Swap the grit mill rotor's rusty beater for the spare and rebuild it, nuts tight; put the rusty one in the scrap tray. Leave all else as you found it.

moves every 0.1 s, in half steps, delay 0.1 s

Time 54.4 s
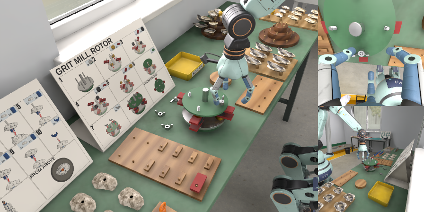C540 R548644434500600500586500552082t500451647i543524647m458525647e615527437

hold
hold
hold
R485506492t500512500i490494500m510494500
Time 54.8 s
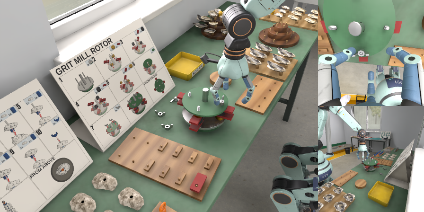C540 R548644433500600500586500552082t500451647i543524647m458525647e615527437

R471510485
R469512483t500512500i489494500m510494500
R475510486t500512500i489494500m511494500
R487504492t500512500i489494500m511494500
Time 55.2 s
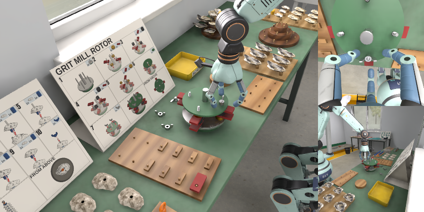C540 R542646430501600500586500552052t500467647i530517647m470517647e610530436

Rt500512500i489494500m511494500
R500500500t500513500i489494500m511493500
Rt500513500i489494500m511493500
Rt500512500i489494500m511493500
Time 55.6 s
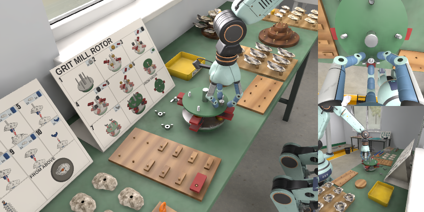C540 R542646430500600500586500552026t500481647i519511647m481511647e610530436

Rt500503499i495497498m505497498
Rt500503497i494497496m505497496
Rt500503497i495498496m504498496
Rt500503498i497500498m502499498
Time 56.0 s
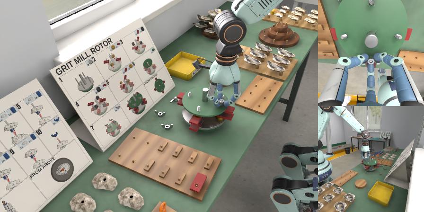C540 R542646430500600500586500552015t500485646i514507645m487507645e610530436

R500500500500496500500t500504499i496499499m504498499
R500496500500472500500t500503499m503498499
R500492500500452500500
R500482500500460500500t500503499m504497498
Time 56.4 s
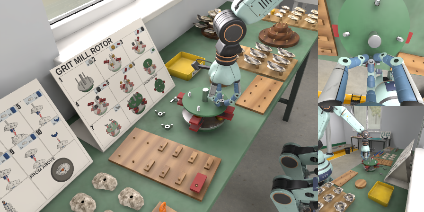C540 R542646430500600500574500567014t500486646i514507645m487507646e610530436

R500470498500478500500i495499499m505497498
R500452488500482500500i496500499m504497498
R502442475500474500500t500502499i497500499
R502460449500452500500
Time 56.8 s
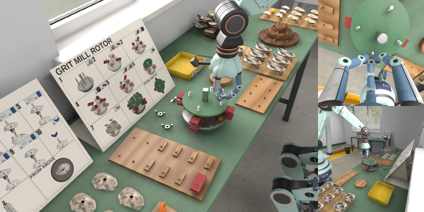C540 R542636427500600500561500579014t500486646i513507646m486507646e615527435

R502486425500432500500
R504500412500422500500m505497498
R504502414500422500500t500503498i496499498
R503514435500440500500t500504499i495498498m506496497
